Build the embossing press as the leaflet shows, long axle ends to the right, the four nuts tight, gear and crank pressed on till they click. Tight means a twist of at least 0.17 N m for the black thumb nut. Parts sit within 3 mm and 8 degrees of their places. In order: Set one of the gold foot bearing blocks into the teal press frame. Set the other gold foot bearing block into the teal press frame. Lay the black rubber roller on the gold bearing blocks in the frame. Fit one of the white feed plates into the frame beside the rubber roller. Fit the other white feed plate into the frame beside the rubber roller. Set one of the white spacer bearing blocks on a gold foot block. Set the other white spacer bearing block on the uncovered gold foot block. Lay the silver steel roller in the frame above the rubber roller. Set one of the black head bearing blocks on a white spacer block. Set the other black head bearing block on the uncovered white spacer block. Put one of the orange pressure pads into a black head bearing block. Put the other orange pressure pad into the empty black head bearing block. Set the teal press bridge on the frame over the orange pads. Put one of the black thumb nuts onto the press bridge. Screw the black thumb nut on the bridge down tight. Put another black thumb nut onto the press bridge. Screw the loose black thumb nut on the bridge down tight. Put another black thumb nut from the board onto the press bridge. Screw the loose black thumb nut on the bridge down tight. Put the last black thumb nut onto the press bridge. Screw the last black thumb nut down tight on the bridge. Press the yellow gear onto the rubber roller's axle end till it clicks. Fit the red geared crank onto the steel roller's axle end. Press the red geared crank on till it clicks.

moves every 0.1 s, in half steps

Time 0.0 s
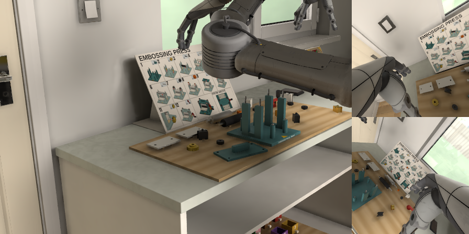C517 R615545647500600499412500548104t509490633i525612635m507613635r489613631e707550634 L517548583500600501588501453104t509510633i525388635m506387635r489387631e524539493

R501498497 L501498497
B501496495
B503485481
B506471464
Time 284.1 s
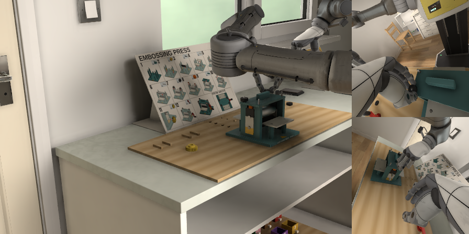C517 R612583661501600499403500475028t515529634i526573635m507573635r489543571e723530661 L572593630501600499400501510015t516465633i526434635m507434634r489453561e533550549

L503494498498536501500t500499500i500501500m500501500
L502494499498506501500t500500499i500499500m500499500
L502496499498468501500t500500499i500499500
L501496497500436500500i500499500m500498500e463490448
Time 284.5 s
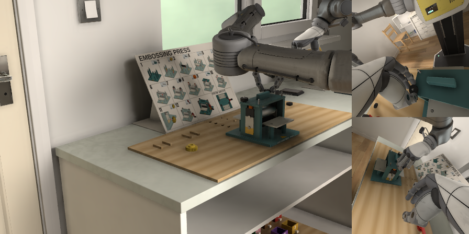C517 R612583661500600499403500475028t515529634i526573635m507573635r489543571e723530661 L572592631501600498400501502019t516468633i526432635m507433634r489453561e534550551

L500498496501412502500t500500499i500499500m500498500
L501498495500398500500t500502500i500497500m500497500
L501496495502392499500
L501496497504394500500m500498500
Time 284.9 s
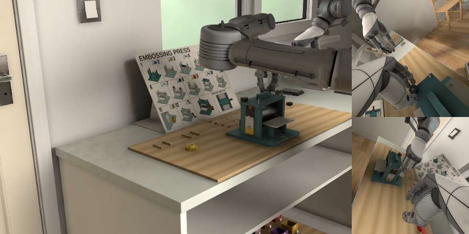C517 R612583661500600499403500475028t515529634i526573635m507573635r489543571e724530661 L572592630500600498420499440023t515469633i526430635m507430634r489453561e525543534

L502498496504400500500i500498500m500498500r500502503e488444451
L504500495503406498500t500501501m500498501r500503507e495466471
L504500495503404498500e494514494
L502500496502400499500r500501505
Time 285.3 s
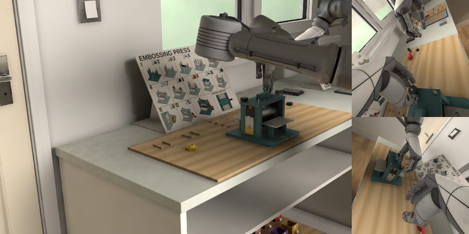C517 R612583661500600499403500475028t515529634i526573635m507573635r489543571e724530661 L572592629502600499491500400027t515471634i526428635m507428635r489456567e523537528

L501500497503396501500t500501500r500500503
L501500497502392503500i499499500r500500503
L502500499501390502500
L502498499501396502500t500498500i500501500m500502500r500500502e556482583
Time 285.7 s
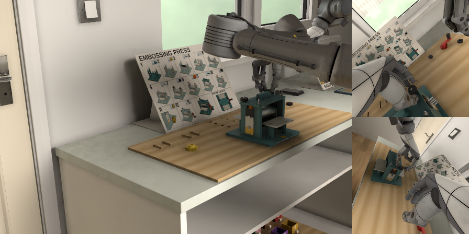C517 R612583661501600499403500475028t515529634i526573635m507573635r489543571e723530661 L573593628502600502565500424028t515471634i525427635m507428635r489456570e528538539

L501498497499410503500t501496500i500504500m500505500
L501496497498430504500t501496500m500505500
L501496497498460504500t501496500i500504500m500505500
Lt501496500i500504500m500501500
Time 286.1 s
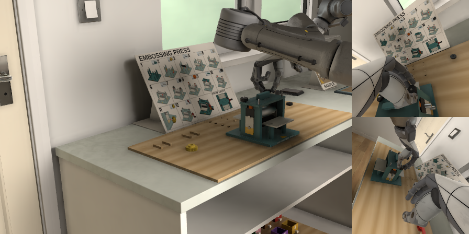C517 R612583661500600499403500475028t515529634i526573635m507573635r489543571e723530661 L573593628500600502590500457020t516468634i526431635m507431636r489456571e537535550

Lt499500500i500499500m500502499
Lt501489497i499504499m499507497r500500499
L501498497500504500500t502479493i498508497m499512495r500500497
L499498498500526500500t502477492i499510497m499512495
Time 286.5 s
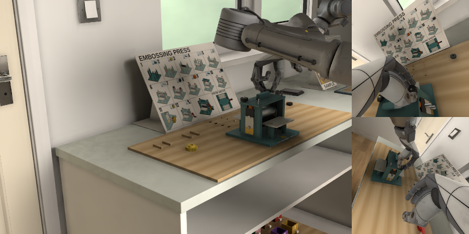C517 R612583661500600499403500475028t515529634i526573635m507573635r489543571e723530661 L573593628500600501589501454016t516465634i525434635m506432635r489456569e537535551

L499498498500554500500t502478492i499509497m500513494r500500497
L498498497502578499500t502479493m500512495r500500497e456510440
L498498497502596499500t501480493i499507498r500500497
L498498497502604499500t501481494i499506499m499511496r500500497
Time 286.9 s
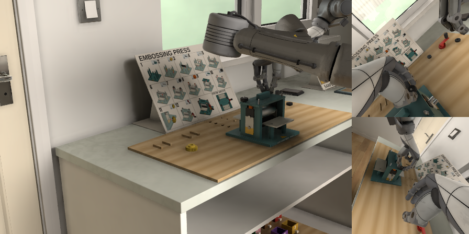C517 R612583661500600499403500475028t515529634i526573635m507573635r489543571e723530661 L573593628500600501554500416015t516465634i525435634m507433635r489456566e529537539

L498498497502606499500t501482494i499505498m499510496r500499497e463514433
L499498498502604499500t501483494i499505498r500499497
L499500498501602497500t501486496i499504499m500508497r500499497
L497498499501598497500t500486496i499503499
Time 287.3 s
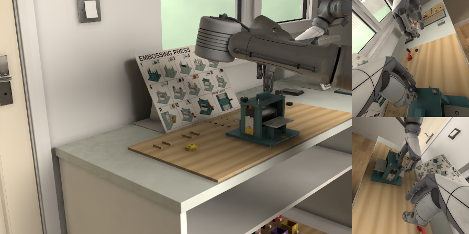C517 R612583661500600499403500475028t515529634i526573635m507573635r489543571e724530661 L572593629500600499470500405016t516466634i525435635m507433635r489455562e523538528

L497498502501592497500t500485496r500499498e501524513
L497500502501596497500t500485496
L497498502501602497500t500485495r500498499
L498498501501604497500t500486495
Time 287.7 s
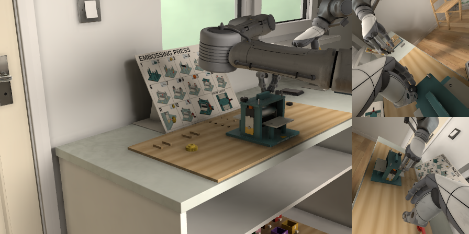C517 R612583661500600499403500475028t515529634i526573635m507573635r489543571e723530661 L572593629500600500419500441016t516466634i525434635m507433635r489454560e524545534

L499500503499606498500t500486496
L502500503499596498500t500486496
L502498503497578499500t500485495i499506498m499509496
L503498501498554501500t500492498i500503499m500504498
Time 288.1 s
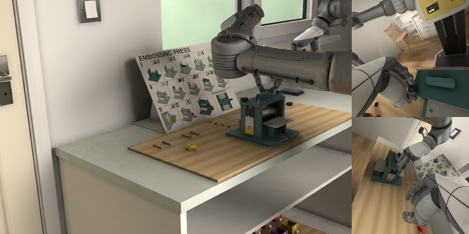C517 R612583661501600499403500475028t515529634i526573635m507573635r489543571e723530661 L572593630501600499401501512016t516465634i525434635m507433636r489453560e534552550

L503498501500532500500t500500499i500501500m501500500
L503496501500498500500t500501500i500499500m500499500e505492509
L503496501498462501500
L501498497499430503500t500500499i499499500m499499500
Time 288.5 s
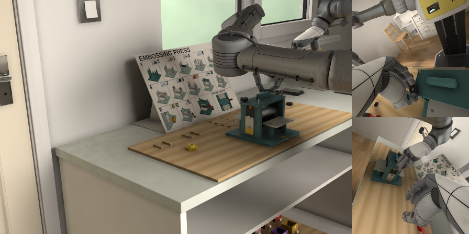C517 R612583661500600499403500475028t515529634i526573635m507573635r489543571e723530661 L572593631501600498400501507020t516468634i526432635m507432636r489453560e534551550

L500498496501408502500t500501500i499499500m500498500e449488425
L499498494502396499500t500502500i500497500m500496500
L500496496503392498500t500502500e461456418
L501496497503396498500
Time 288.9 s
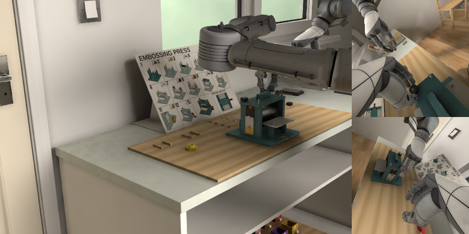C517 R612583661500600499403500475028t515529634i526573635m507573635r489543571e724530661 L571593630501600499429499430025t515470634i525429635m507428636r489453560e524544534

L502496496502402499500m500498500r500502504
L503498494503404501500i500499500m500499500r500501505e493480476
L503498494503402501500t500501501r500501506
L502498496503400501500r500501505
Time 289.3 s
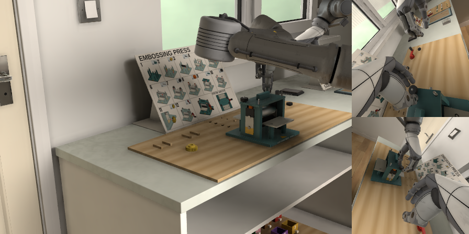C517 R612583661500600499403500475028t515529634i526573635m507573635r489543571e724530661 L572592629501600499485499401027t515471634i525428635m507427636r489454565e523538528

L502500499503396501500r500502505
L502502499503392501500r500502504
L499502498501392502500i500499501
L499500498500398504500t500497500i500501501m500503500r500500502e556484583
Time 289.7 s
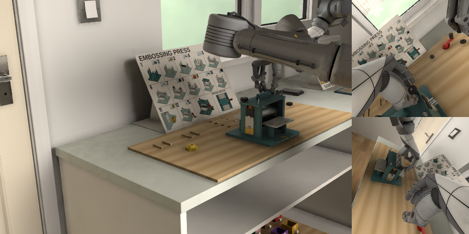C517 R612583661501600499403500475028t515529634i526573635m507573635r489543571e723530661 L573593628502600502568500427028t515471634i525427636m507427636r489457571e529537540

L501498497499414505500t501495500i500504500m500506500
L501496497498436504500t501495500i500506500
L501496497499466503500i500504500m500502500
Lt501492498i500504499m500503498r500500499
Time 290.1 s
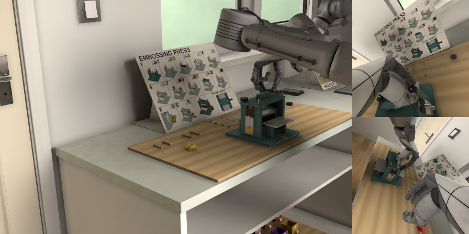C517 R612583661500600499403500475028t515529634i526573635m507573635r489543571e723530661 L573593628500600502590501457020t515468635i525432636m507432636r489456572e537535550

L498498497t501485496i499506498m499506497r500500497
L499498498498508501500t501487496i499505498
L499498498498532501500t501485496i499506498m500507498r500500497
L497498499500558500500t501484495i499507498r500500497e465506456
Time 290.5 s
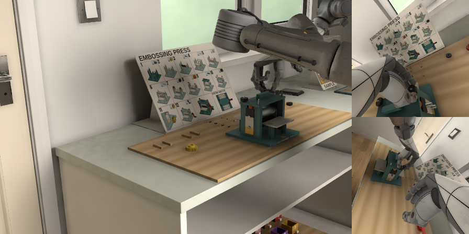C517 R612583661500600499403500475028t515529634i526573635m507573635r489543571e723530661 L573593628499600501582501443017t516466634i525434635m506434635r489456568e536536549

L497498499502582499500t501482495i499508498m500507498r500500497
L497498499502600499500t501482495i499507498r500500497
L499498498500606500500t501483495i499506498m500505498r500499497e454518425
L498498497502606499500t501485495i499505498m500504498r500499497
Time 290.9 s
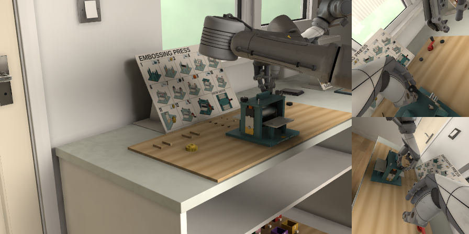C517 R612583661500600499403500475028t515529634i526573635m507573635r489543571e723530661 L572593628500600500533500405016t516467635i525435635m506435635r489456565e526538535

L498498497501604497500t501487496i499504499m500503499r500499497
L496498498501600497500t500488497i499504499m500503499r500499497
L497498499501596497500t500488497
L498498501501592497500t500487496r500499498
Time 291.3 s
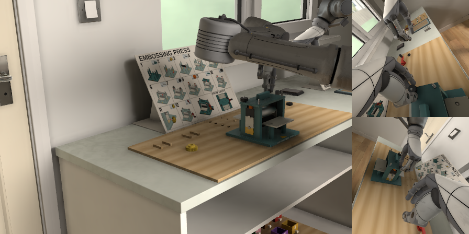C517 R612583661500600499403500475028t515529634i526573635m507573635r489543571e724530661 L572593629500600499451500413017t516466634i525433635m507434635r489454561e523538528

L498498501501596497500t500488496r500499499e508552537
L498496501501604497500t500488496
L500498500501606497500t500488497
L503498501499606498500t500488497i499507498m500504498
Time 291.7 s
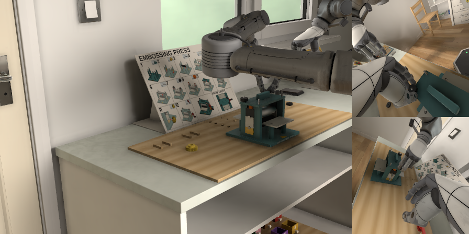C517 R612583661501600499403500475028t515529634i526573635m507573635r489543571e723530661 L572593630501600500404501471016t516465634i526432636m507434635r489454560e526549538

L503498501499592498500t500487496i499508497m500505498e555512586
L503498498497574499500t500489497i499507498m500504498
L503496498498550501500t500495499i499502500m500501500
L502494496498526501500t500500499i500499500m500499500
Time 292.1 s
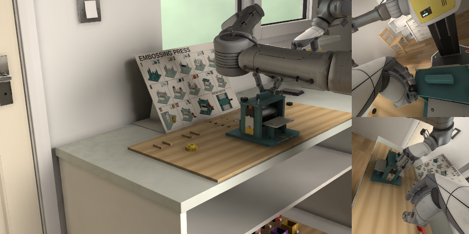C517 R612583661500600499403500475028t515529634i526573635m507573635r489543571e723531661 L572593630501600499401501516017t516466634i526433636m507434635r489454560e535551552

L502494496500490500500t500501500i500499500
L503496498500456500500i500499500m500499500
L500496496501426502500t500499500i500498500m500498500
L498496497501404502500t500501500i500497500m500497500e450480423
